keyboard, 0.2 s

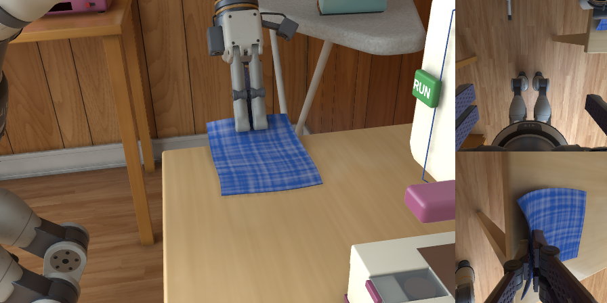R 17 274 593, 7 87 -48, 13 -49 -86, 2. L -157 42 764, 0 100 0, 13 0 -99, 120. Camera 313, -3 48 88, 100 6 0

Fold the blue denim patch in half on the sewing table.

R> d2 r17 s12 i7 j1 x2
